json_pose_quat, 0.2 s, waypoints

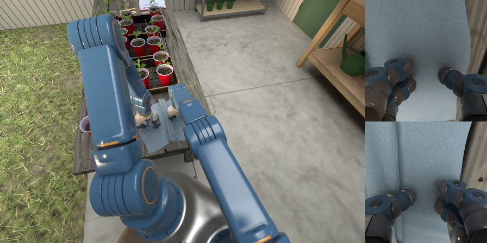R 444 321 784, 11 9 -99, 76 -65 3, 24, tips 0 -24 115, 16 23 118, -15 22 117. L 313 416 783, 0 0 -100, -76 64 0, 28, tips 0 26 116, 16 -24 117, -15 -24 117. Camera 39 37 1521, 44 28 -85, 54 -84 0
{"right": {"position": [0.444, 0.321, 0.784], "rotation": [0.016, -0.904, -0.421, -0.070], "gripper": 0.024, "thumb": [0.000, -0.024, 0.115], "index": [0.016, 0.023, 0.118], "middle": [-0.015, 0.022, 0.117]}, "left": {"position": [0.313, 0.416, 0.783], "rotation": [0.003, 0.421, -0.907, 0.001], "gripper": 0.028, "thumb": [0.000, 0.026, 0.116], "index": [0.016, -0.024, 0.117], "middle": [-0.015, -0.024, 0.117]}}

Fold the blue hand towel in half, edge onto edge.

{"right": {"position": [0.444, 0.321, 0.776], "rotation": [0.016, -0.904, -0.421, -0.072], "thumb": [0.000, -0.023, 0.116], "index": [0.016, 0.022, 0.119], "middle": [-0.015, 0.021, 0.117]}, "left": {"position": [0.313, 0.416, 0.775], "rotation": [0.002, 0.421, -0.907, -0.006], "thumb": [0.000, 0.027, 0.116], "middle": [-0.015, -0.025, 0.117]}}
